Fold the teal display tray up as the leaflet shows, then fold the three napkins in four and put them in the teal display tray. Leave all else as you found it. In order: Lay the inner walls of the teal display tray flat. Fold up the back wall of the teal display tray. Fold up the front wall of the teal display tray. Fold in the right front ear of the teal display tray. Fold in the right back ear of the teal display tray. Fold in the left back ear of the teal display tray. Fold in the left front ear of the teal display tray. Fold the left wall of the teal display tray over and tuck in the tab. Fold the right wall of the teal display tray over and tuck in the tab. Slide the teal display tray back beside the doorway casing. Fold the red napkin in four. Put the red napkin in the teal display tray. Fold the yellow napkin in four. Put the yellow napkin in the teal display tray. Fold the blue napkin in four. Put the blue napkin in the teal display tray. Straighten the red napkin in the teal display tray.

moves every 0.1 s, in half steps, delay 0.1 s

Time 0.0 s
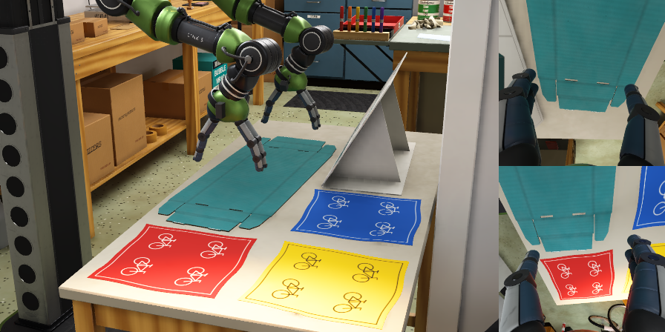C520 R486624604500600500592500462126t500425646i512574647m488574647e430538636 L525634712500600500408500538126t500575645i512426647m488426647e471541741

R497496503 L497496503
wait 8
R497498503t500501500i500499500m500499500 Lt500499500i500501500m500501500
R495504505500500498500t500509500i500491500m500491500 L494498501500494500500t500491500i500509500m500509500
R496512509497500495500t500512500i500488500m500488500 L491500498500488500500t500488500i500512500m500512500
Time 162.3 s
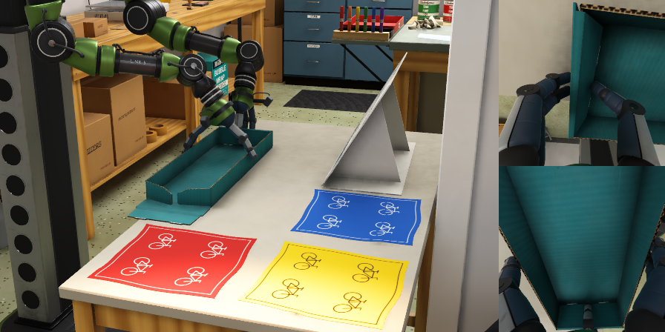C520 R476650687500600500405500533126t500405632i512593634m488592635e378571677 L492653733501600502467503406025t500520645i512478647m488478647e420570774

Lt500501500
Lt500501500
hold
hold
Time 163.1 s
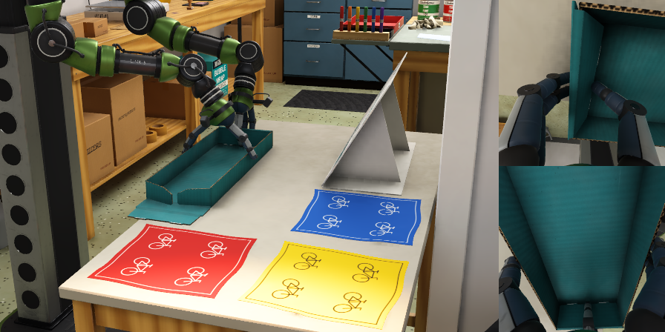C520 R476650687500600500405500533126t500405632i512593634m488592635e378571677 L492653733501600503467503406026t500523645i512480647m488480647e420570774

Lt500493498i500504498m500504498
Lt500481493i500512495m500512495
Lt500471487i500521491m500520491
R498502498 Lt500473486i500523490m500522490
Li500524490m500523490
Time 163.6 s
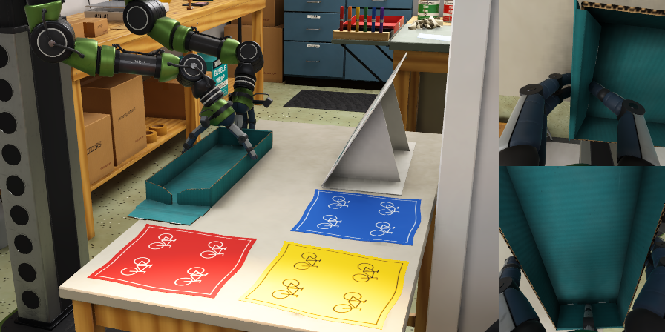C520 R476650687500600500405500533126t500405632i512593634m488592635e378571677 L492653733501600503467503406017t500517643i512483646m488483646e420570774

L500498500t500476488m500523490
L500496502496500501500
L501496504492500501500t500481490
L501496506489500504500t500483492i500520491m500519492
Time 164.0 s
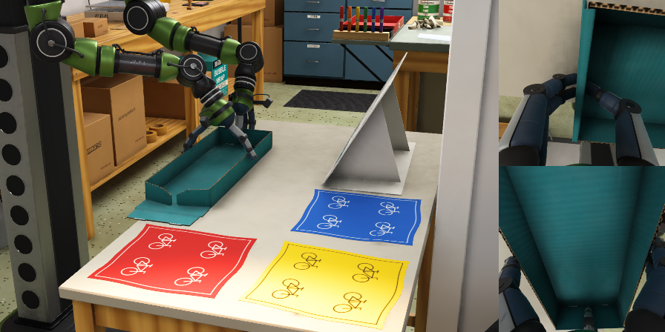C520 R476650687500600500405500533126t500405632i512593634m488592635e378571677 L492653733501600503467503406003t500509640i512489644m488489644e420570774

L501496508489500504500
L503496508491500504500
L501498506492502501500t500480490
L501498504
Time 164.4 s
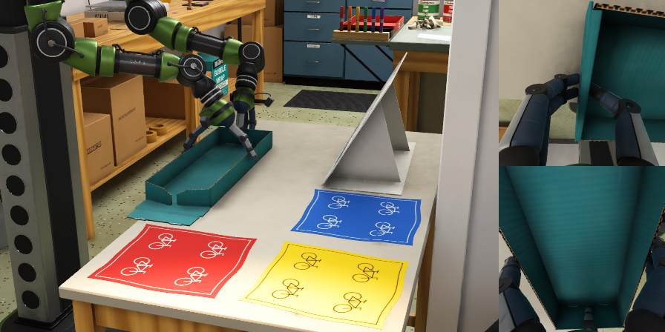C520 R477650687500600500405500533126t500405632i512593634m488592635e378571677 L493653734499600496467496406003t500511642i512491644m488491644e421570775

Ri500498501 L498498502498500500500
hold
hold
hold
L500498500502500500500
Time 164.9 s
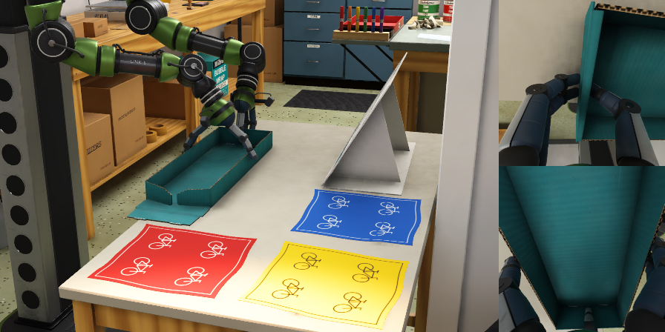C520 R477650687500600500405500533126t500405632i512593634m488592635e378571677 L493653734498600495467495406003t500512642i512491644m488491644e421570775

L500498500506500497500
L498500498511500496500
L497502496515500493500
L497504496519500493500
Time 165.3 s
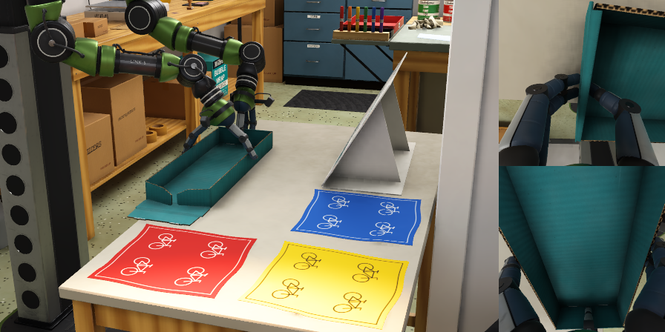C520 R477650687500600500405500533126t500405632i512593634m488592635e378571677 L493653734500600500467500406003t500511642i512491644m488491644e420570774

L497506496519500493500
L497506496515500495500
L498506498511500496500
L498506498
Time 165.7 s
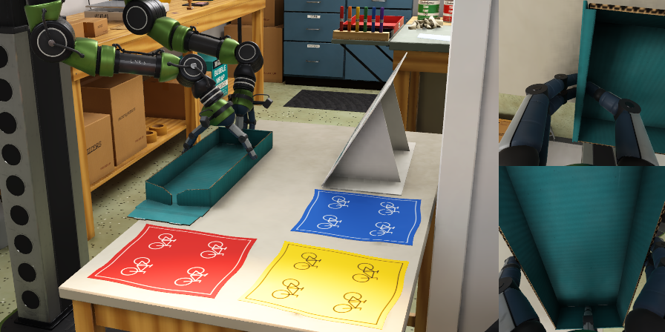C520 R476650687500600500405500533126t500405632i512593634m488592635e378571677 L493654734503600509467510406003t500511642i512491645m488490644e420570774

Ri500499501
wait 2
L498506500502500500500
L498508500504500499500
L498510498506500499500
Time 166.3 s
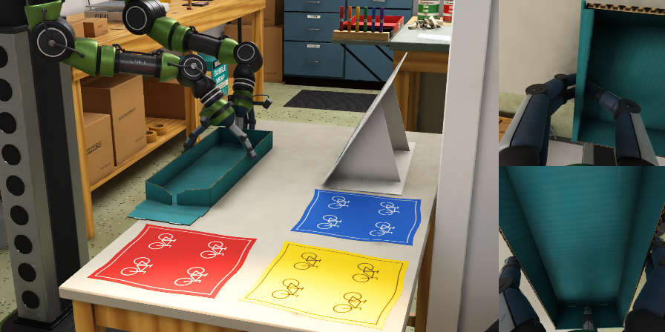C520 R476650687500600500405500533126t500405632i512593634m488592635e378571677 L493654734504599511467512406003t500510642i512490645m488490644e420570773

L498512498506500497500
L498516498508500497500
L500518500508500497500t500482492i500520490m500519491
L500518500t500480489i500519491m500518491
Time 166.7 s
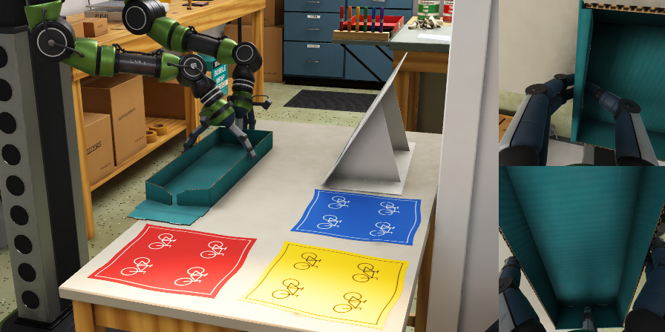C520 R476650687500600500405500533126t500405632i512593635m488592635e378571677 L493654734505599514468515407002t500510641i512490645m488490645e420570773

L500520500504500499500
Rm500498501
hold
hold
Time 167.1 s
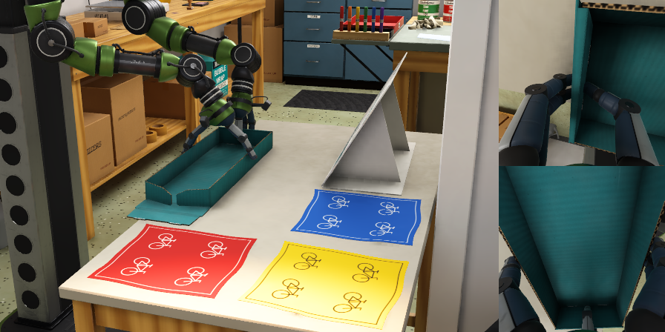C520 R476650687500600500405500533126t500405632i512593635m488591635e378571677 L493654733506598517468519407002t500508640i512489645m488489644e420570773

L498504502498500502500t500486494i500515494m500515494
L499492504494500503500t500495498i500505498m500505498
L501490504t500501500i500499500m500499500
Rt500504503i500497501m500496502 L500492502t500502500i500498500m500498500
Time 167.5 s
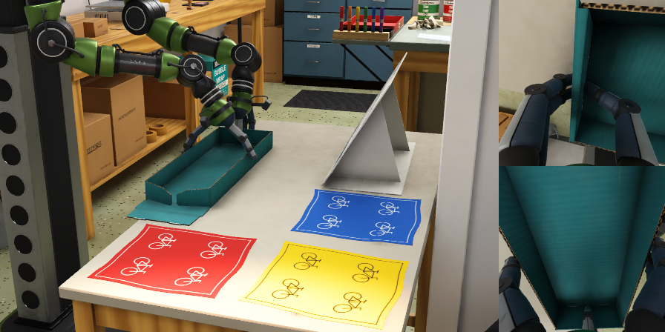C520 R476650687500600500405500533126t500405632i512593634m488592635e378571677 L493654734506599516468517407004t500510641i512488645m488488645e420570773

Lt500502500i500497500m500497500
Lt500501499
L494494501496500501500
L496492501494500501500
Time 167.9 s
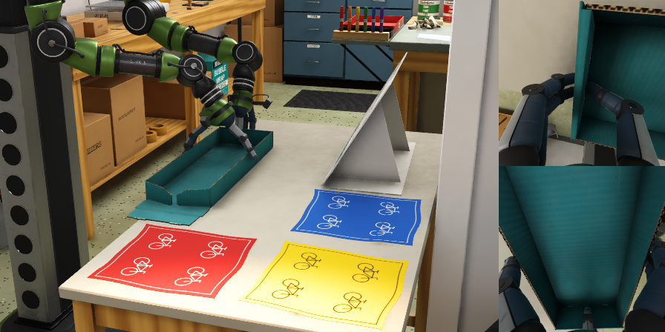C520 R476650687500600500405500533126t500404632i512591635m488591635e378571677 L493653734505599515468516407010t500513641i512486645m488485645e419570773

L498486502491500504500
L498480502487502504500
L498476502483500507500
L498476502483500505500
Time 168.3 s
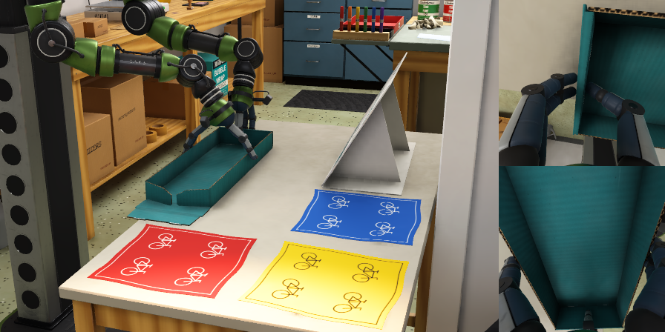C520 R476650687500600500405500533126t500404632i512591635m488591635e378571677 L493650734503600507467508406011t500513640i512485645m488485645e418570774

L500480502485500505500t500499500
L500486502491500504500
L500492500494500503500
Lt500498499
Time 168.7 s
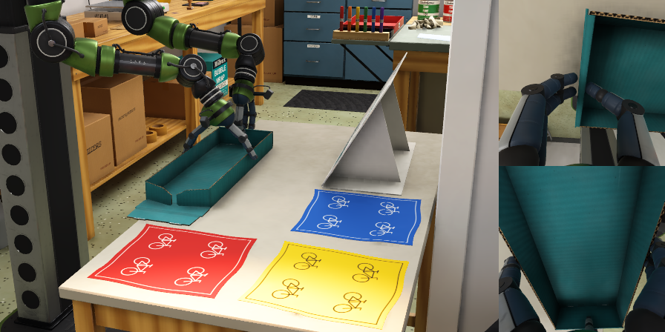C520 R476650687500600500405500533126t500404632i512591635m488591635e378571677 L493647734500600500467500406011t500513641i512485645m488485645e419570775

Rt500506504i500500501
L498498500
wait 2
L498492500
L498484500
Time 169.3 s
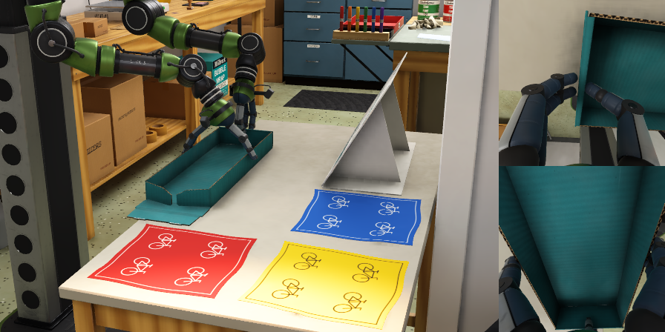C520 R477650687500600500405500533126t500405632i512593635m488591635e378571677 L493647734500600500467500406010t500513640i512485645m488485645e419570775

L500468500
L500458500
L500460498
L498470498t500504503i500496501m500497501
